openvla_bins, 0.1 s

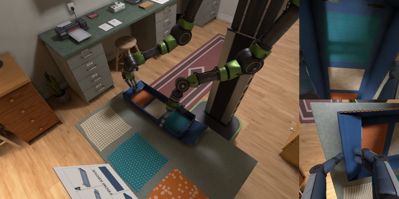R -118 -86 1254, 20 72 67, 70 38 -61, 21, tips 0 -20 145, 12 18 145, -12 18 145. L 136 103 1102, 5 64 76, -69 58 -44, 126, tips 0 103 127, 12 -104 128, -12 -102 128. Base. Camera 950, -7 -64 -77

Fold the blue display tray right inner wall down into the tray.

128 129 128 134 122 132 42 128 127 128 128 128 128 128 129 128 128 128 128 128 128 128 255 128 128 128 128 128 128 128 128 128 128 128 128
